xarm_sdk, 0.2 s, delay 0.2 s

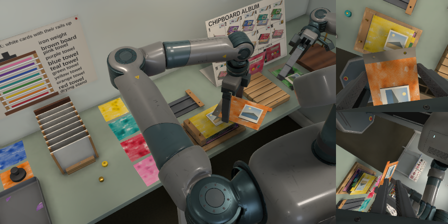R 492 -234 227, -44 81 -40, -45 19 87, 16. L 478 -38 158, 0 -1 -100, 65 -76 0, 119. Camera -183 380 966, 66 -18 -73, -33 -94 -7
right.set_servo_cartesian([491.5, -234.0, 227.0, 114.3, 16.2, -144.4])
right.set_gripper_position(107)
left.set_servo_cartesian([478.2, -38.5, 158.0, 179.9, 0.3, 40.7])
left.set_gripper_position(790)

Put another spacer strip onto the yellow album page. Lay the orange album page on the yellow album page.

right.set_servo_cartesian([597.1, -235.0, 216.2, 148.2, 17.9, -110.7])
left.set_servo_cartesian([511.8, 7.9, 124.0, 179.9, -0.1, 83.2])
left.set_gripper_position(750)
